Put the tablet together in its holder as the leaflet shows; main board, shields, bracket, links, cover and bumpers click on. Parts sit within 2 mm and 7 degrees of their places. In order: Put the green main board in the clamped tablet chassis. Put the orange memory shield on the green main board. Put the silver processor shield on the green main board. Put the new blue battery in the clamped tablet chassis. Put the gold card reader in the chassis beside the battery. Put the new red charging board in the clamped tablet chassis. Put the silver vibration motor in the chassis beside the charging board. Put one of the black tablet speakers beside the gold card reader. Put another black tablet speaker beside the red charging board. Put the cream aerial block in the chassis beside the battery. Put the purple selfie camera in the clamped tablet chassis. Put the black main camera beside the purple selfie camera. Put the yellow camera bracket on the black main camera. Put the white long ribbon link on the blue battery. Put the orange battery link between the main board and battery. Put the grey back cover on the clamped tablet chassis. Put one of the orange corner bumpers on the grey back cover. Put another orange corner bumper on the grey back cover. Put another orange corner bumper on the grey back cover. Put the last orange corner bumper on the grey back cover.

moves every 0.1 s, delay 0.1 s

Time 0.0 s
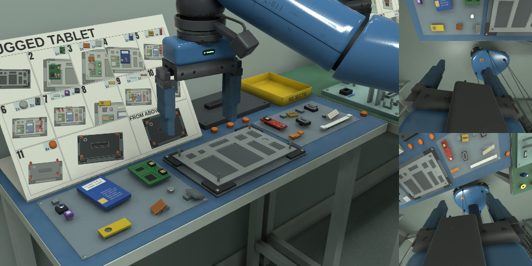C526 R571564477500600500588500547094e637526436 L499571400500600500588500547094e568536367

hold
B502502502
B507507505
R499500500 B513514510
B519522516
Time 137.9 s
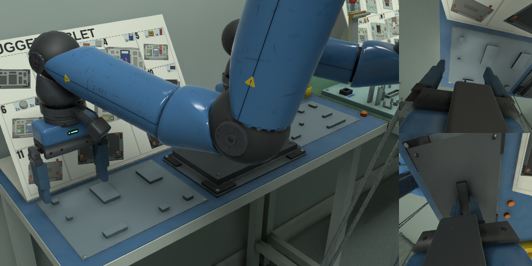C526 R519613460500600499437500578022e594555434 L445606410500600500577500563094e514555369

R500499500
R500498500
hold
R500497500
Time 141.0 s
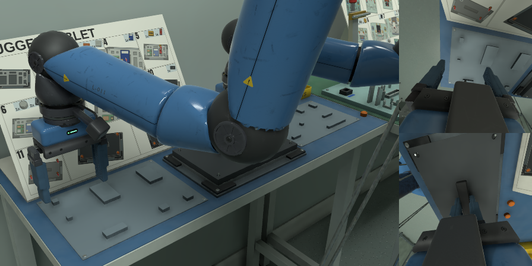C526 R519612460500600499437501578021e595555434 L445606410500600500577500563094e514555369

R500492500
R501492500
R501497499
R500497500
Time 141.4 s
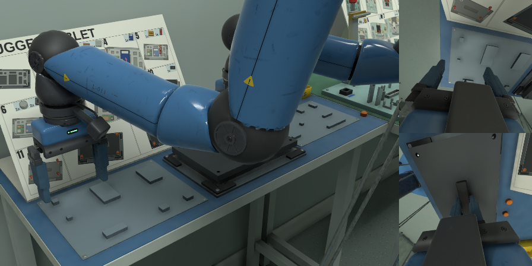C526 R519610460500600499437501578021e594555434 L445606410500600500577500563094e514555369

R500497500
R500497500
hold
R501498500
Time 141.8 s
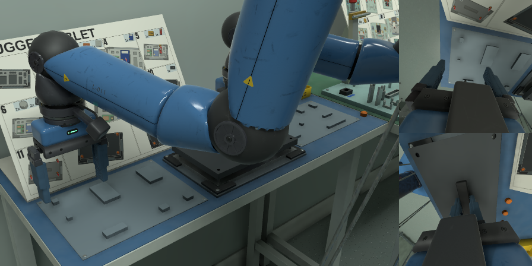C526 R519609460500600499437501578021e594555434 L445606410500600500577500563094e514555369

hold
hold
hold
R500495499
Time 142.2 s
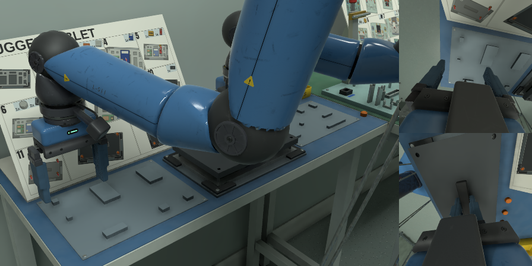C526 R519609460500600499437501578021e594555434 L445606410500600500577500563094e514555369

R500491499
R500490500
R500491500500501500500
R501494499500507500500
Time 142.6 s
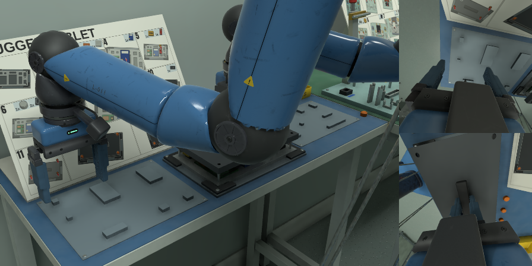C526 R519605460500600499437501578021e594555434 L445606410500600500577500563094e514555369

R502498497500514500500
R503499496500519500500
R504498496500522500500
R504498495500525500500
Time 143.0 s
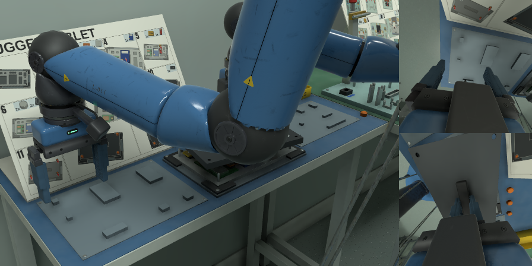C526 R520604459500600499461501592021e596555433 L445606410500600500577500563094e514555369

R504499495500526500500
R504499495500528500500
R504498495500530500500
R504498496500532500500
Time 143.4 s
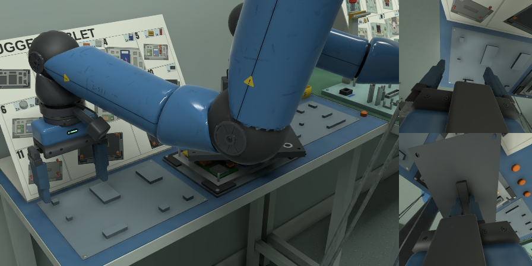C526 R522604456499600500504500600021e598556432 L445606410500600500577500563094e514555369

R503499496500533500500
R503499496500534500500
R502499497500535500500
R502499498500535500500
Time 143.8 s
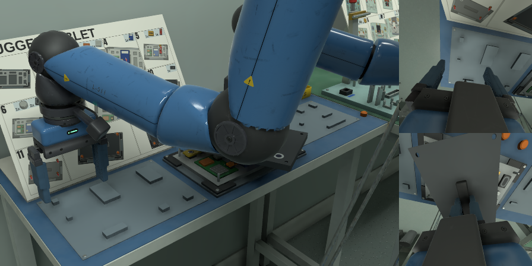C526 R523604455499600500553500585021e599556432 L445606410500600500577500563094e514555369

R501499499500535500500
R500499500500536501500
R499499501500536501500
R499500501500535500500
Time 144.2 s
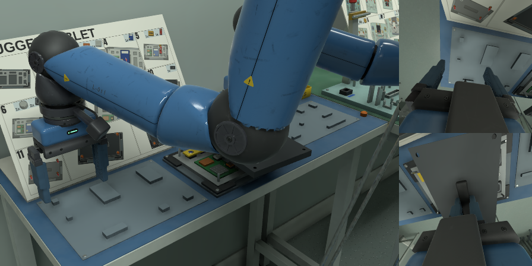C526 R523604455499600500590501544021e600556431 L445606410500600500577500563094e514555369

R498500502500535500500
R497500503500535500500
R497500504500534500500
R497500504500532500500
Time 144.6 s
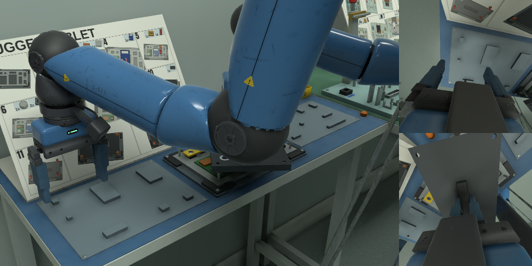C526 R522604456500600501600500492021e598556432 L445606410500600500577500563094e514555369

R497500504500531501500
R497501505500529501500
R496501505500527500500
R496500504500525500500
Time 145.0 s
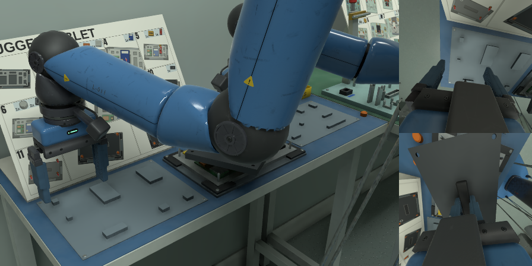C526 R520605458500600501586501449021e596555433 L445606410500600500577500563094e514555369

R496500504500523500500
R497500503500520500500
R498500503500517500500
R499502502500510500500
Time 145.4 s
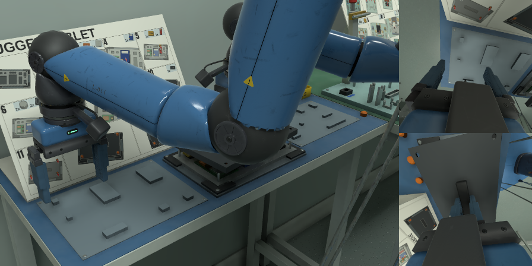C526 R519605460500600501566500425021e594555434 L445606410500600500577500563094e514555369

R500504500
R500504500
R500503500500500500500
hold
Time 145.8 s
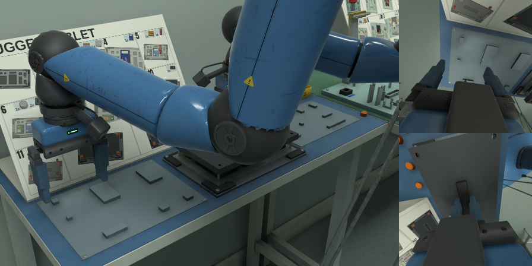C526 R519607460500600501564500423021e594555434 L445606410500600500577500563094e514555369

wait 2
R500500500
R500501500
R500502500
R500503499
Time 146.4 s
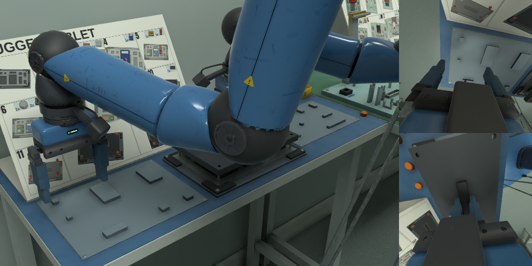C526 R519607460500600501564500423021e594555434 L445606410500600500577500563094e514555369

R500503499
R501503500
R501504500
R500505500
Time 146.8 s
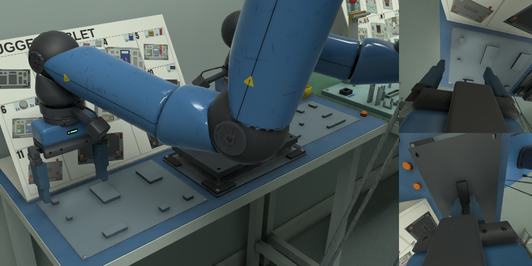C526 R519609460500600501564500423021e594555434 L445606410500600500577500563094e514555369

R500505500
R500505500
R500505500
R500504500
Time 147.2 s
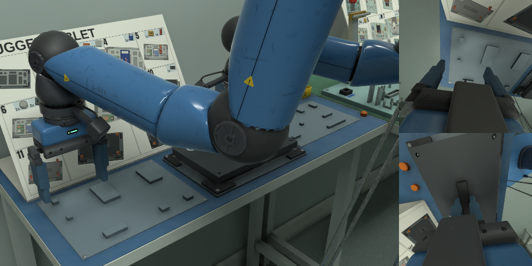C526 R519612460500600501564500423021e594555434 L445606410500600500577500563094e514555369

R500505500
R501509500
R501512500
R501514500
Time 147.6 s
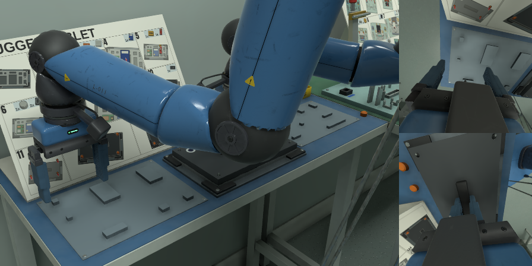C526 R519612460500600501564501423021e594555434 L446606410500600500577500563094e514555369

hold
R501513500500500500509
R501508500
R501503500
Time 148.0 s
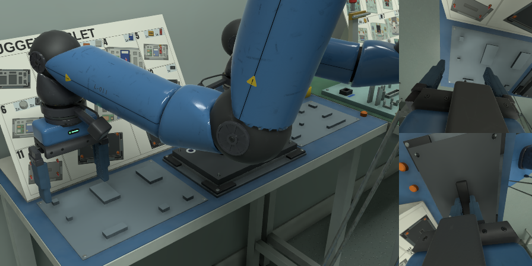C526 R519612460500600501564501423021e594555434 L446606410500600500577500563094e514555369

R501502500
R500501500
R500500500
R500499500
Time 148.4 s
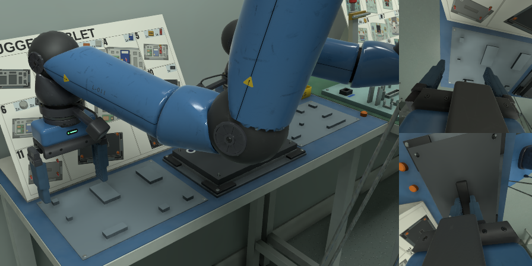C526 R519612460500600501564500423022e594555434 L445606410500600500577500563094e514555369

R500498500
hold
hold
hold
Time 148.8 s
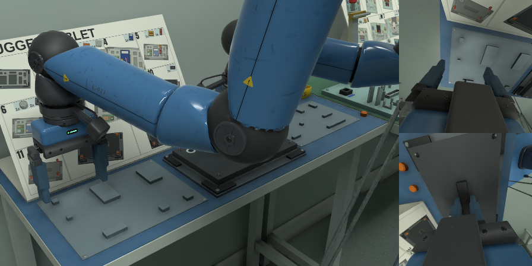C526 R519612460500600501564500423022e595555434 L445606410500600500577500563094e514555369

R500499500500500500510
R500499500500500500509
hold
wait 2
R501500500
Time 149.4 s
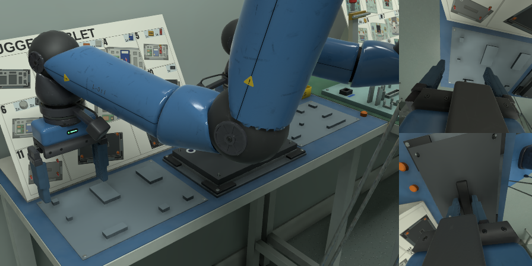C526 R519612460500600501564501423031e594555434 L445606410500600500577500563094e514555369

hold
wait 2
R500496500
R500492500
R499490502
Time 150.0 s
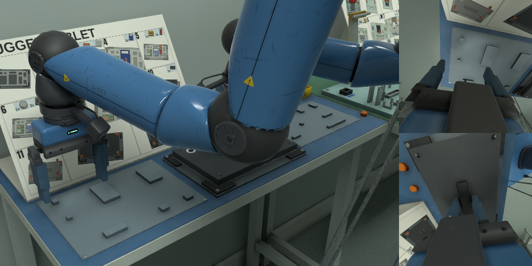C526 R519611460500600501564501423031e595555434 L445606410500600500577500563094e514555369

R498490506
R494493519
R489497532
R486500539
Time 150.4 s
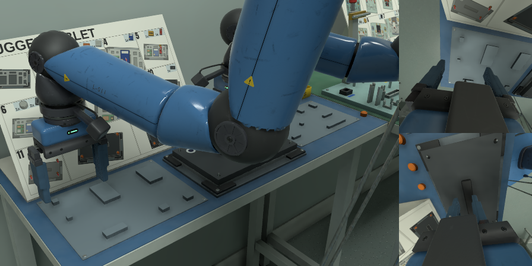C526 R517608466500600501564501423031e590553437 L445606410500600500577500563094e514555369

R485500542
R485500542
R487501539500500500500
R490503528
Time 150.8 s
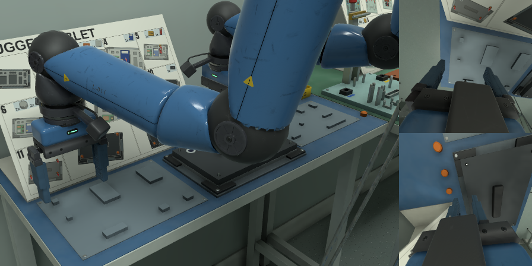C526 R510608484500600500564500423031e579548447 L445606410500600500577500563094e514555369

R494506517
R498509508
R499510502
R500509499
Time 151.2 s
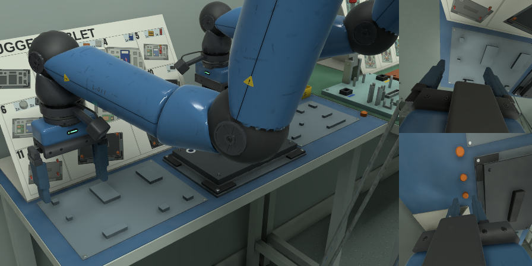C526 R508611491500600500564500423031e576546450 L445606410500600500577500563094e514555369

R500506499
R500503500
R500501500
hold
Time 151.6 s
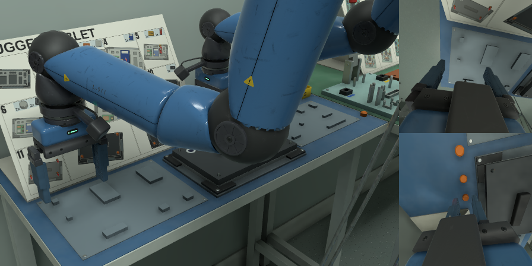C526 R508614491500600500564500423031e576546450 L445606410500600500577500563094e514555369

hold
R500502500
R500505500
R500507499
R500508499
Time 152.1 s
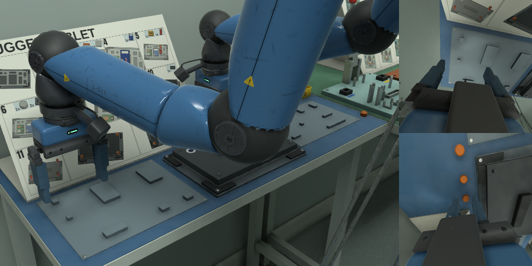C526 R508615491500600500564500423031e576546450 L445606410500600500577500563094e514555369

R500507500
R501506500
R500504500
R500502500
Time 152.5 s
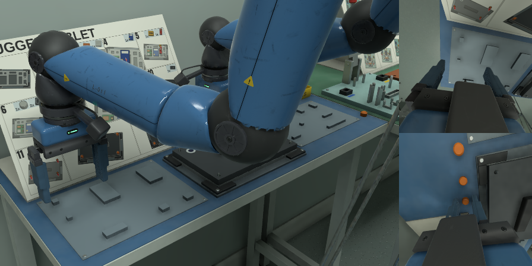C526 R508619491500600500564500423031e576545450 L445606410500600500577500563094e514555369

hold
R500500500
R500500500500500500469
hold
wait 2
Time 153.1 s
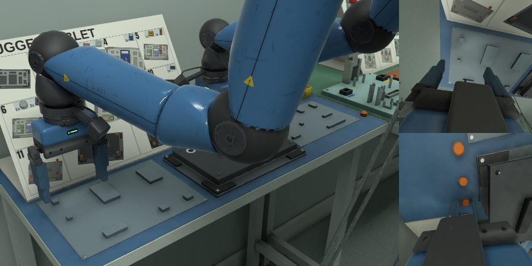C526 R508619491500600500564500423024e575545450 L445606410500600500577500563094e514555369

hold
hold
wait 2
R500495500
R500490500
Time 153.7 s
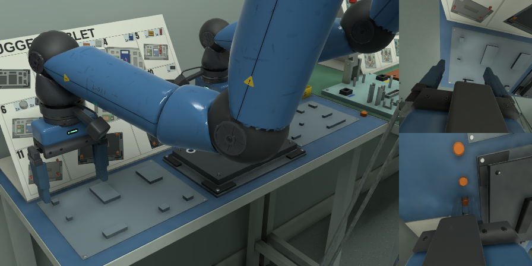C526 R508619491500600500564500423016e576545450 L445606410500600500577500563094e514555369

R501485500
R500482498
R496483492
R491486483
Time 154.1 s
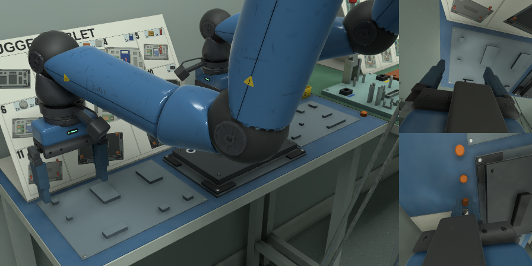C526 R508612491500600500563500423016e576546449 L445606410500600500577500563094e514555369

R484492470
R479498460
R476499455
R475499454
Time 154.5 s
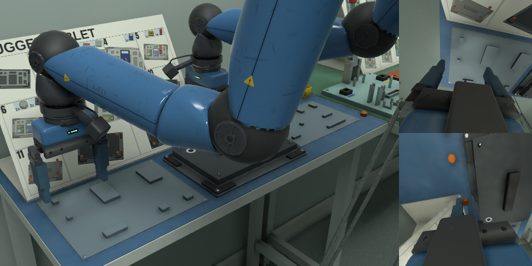C526 R500609476500600500564500423016e573545444 L445606410500600500577500563094e514555369

R476500455
R478500460
R486500472
R493500486
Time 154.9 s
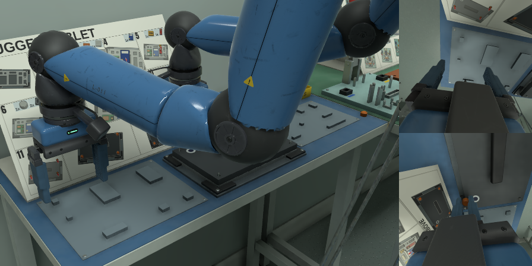C526 R490609458500600501564500423016e567543438 L445606410500600500577500563094e514555369

R497500495
hold
hold
hold
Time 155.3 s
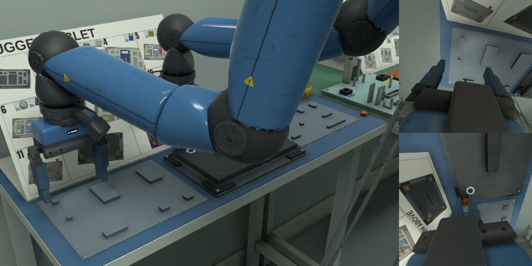C526 R489609456500600500563500423016e566543438 L445606410500600500577500563094e514555369

R500503500
R500505500
R500504500
R500503500
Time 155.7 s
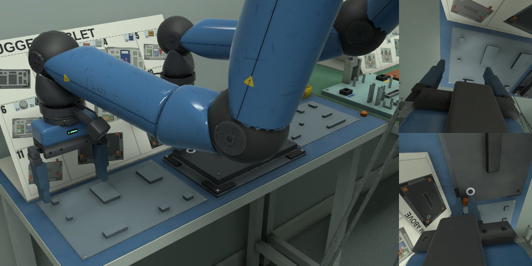C526 R489611456500600500564500423016e566543438 L445606410500600500577500563094e514555369

R500503500
R501504500
R501506500
R500508500
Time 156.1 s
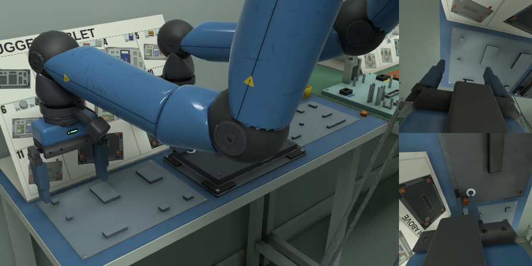C526 R489612456500600500564500423016e566542438 L445606410500600500577500563094e514555369

R500510500
R501511500
R501511500
R501511500500500500509
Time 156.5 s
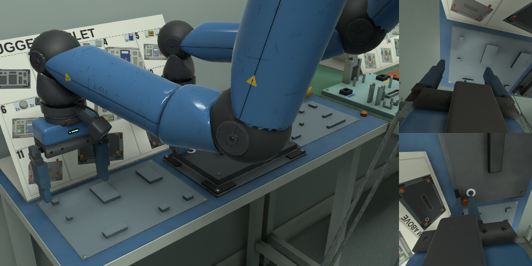C526 R488612456500600500564501423016e565542438 L446606410500600500577500563094e514555369

R501507500
R501504500
R501502500
hold
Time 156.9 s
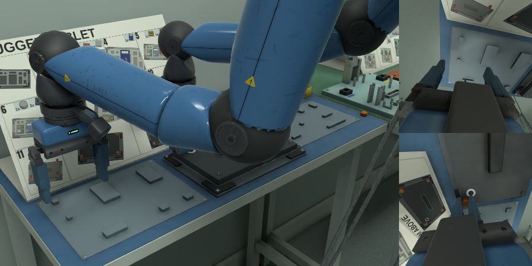C526 R488613456500600500564500423016e566543438 L445606410500600500577500563094e514555369

R500500500
R500499500
hold
R500498500
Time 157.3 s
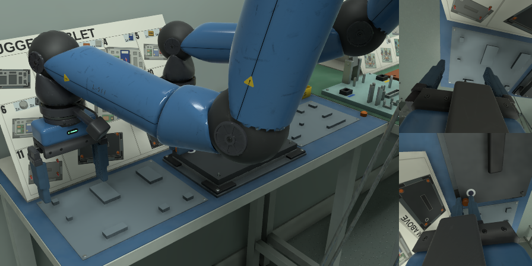C526 R488613456500600500564501423016e566543438 L445606410500600500577500563094e514555369

hold
hold
R501498500500500500510
R501499500500500500509
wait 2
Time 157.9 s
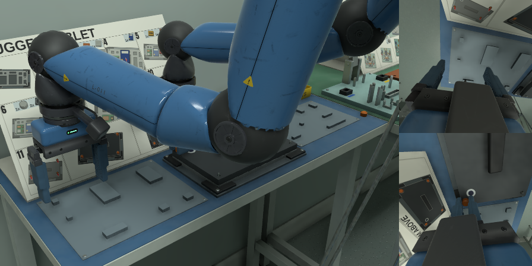C526 R489612456500600500564500423020e566543438 L445606410500600500577500563094e514555369

hold
hold
hold
hold
R500496499500500500504
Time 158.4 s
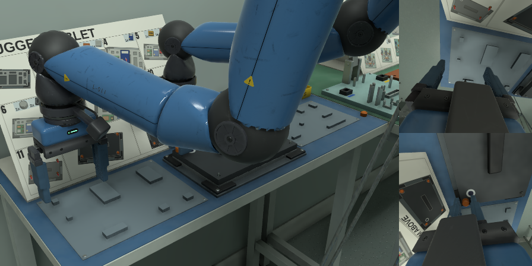C526 R489612456500600500564500423025e566543438 L445606410500600500577500563094e514555369

R501492500
R504490506
R509490514
R519494527
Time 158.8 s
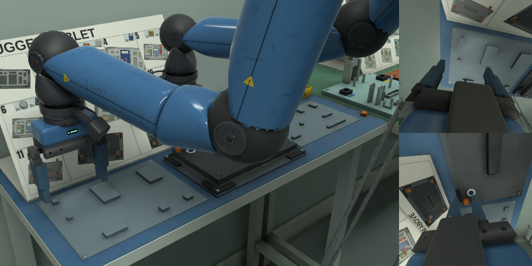C526 R491608458500600500564500423029e568544439 L445606410500600500577500563094e514555369

R528498541
R533500548
R534500550
R534500550
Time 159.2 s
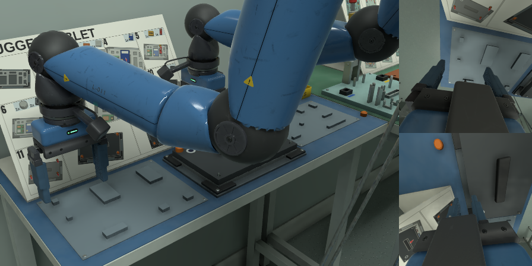C526 R504608478499600500564500423029e577548444 L445606410500600500577500563094e514555369

R533501548
R528504541
R522508532
R513510518
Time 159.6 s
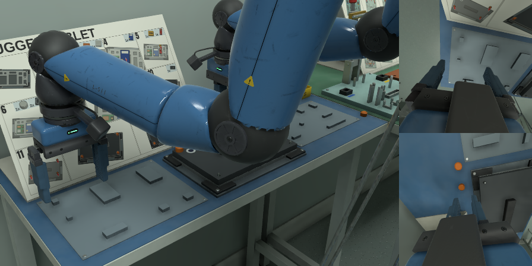C526 R517610496499600500564500423029e582548450 L445606410500600500577500563094e514555369

R505510506
R501509501
R500506500
hold
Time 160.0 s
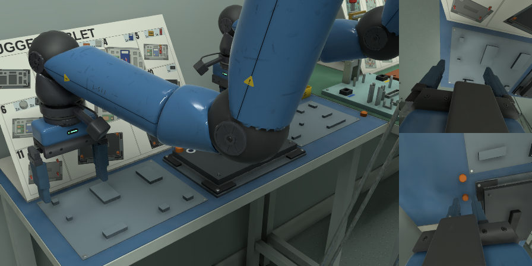C526 R519614498500600500564500423029e583548450 L445606410500600500577500563094e514555369

hold
R500500500
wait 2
R500502499
R499505499
